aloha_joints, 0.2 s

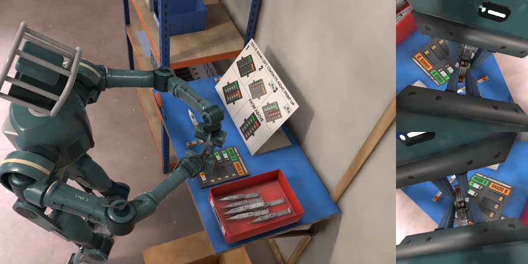R joints 87 12 -99 73 -71 34 -25, 556 125 90, 19 73 -66, 97 -26 0, 33. L joints 80 24 -69 71 76 -103 -61, 562 150 106, 0 1 -100, -97 26 0, 15. Torso joints 372. Base. Camera 614 -767 1378, -7 61 -79, 98 18 6
[1.396, 0.423, -1.209, 1.247, 1.318, -1.794, -1.068, 0.14, 1.518, 0.217, -1.723, 1.283, -1.244, 0.587, -0.434, 0.30, 0.372, 0.000, 0.000, 0.000]

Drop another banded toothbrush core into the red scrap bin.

[1.396, 0.423, -1.209, 1.247, 1.319, -1.794, -1.068, 0.00, 1.520, 0.218, -1.725, 1.287, -1.246, 0.584, -0.429, 0.01, 0.372, 0.000, 0.000, 0.000]
